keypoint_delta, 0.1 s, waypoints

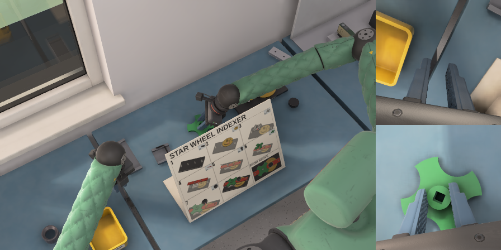R 32 1622 1054, -49 87 1, 1 0 100, 29. L -244 1486 719, 0 100 0, 75 0 67, 22. Base. Camera 1647, -1 84 54, 100 1 0

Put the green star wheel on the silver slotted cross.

R502489502498499508497499489 L500500501 B500501500
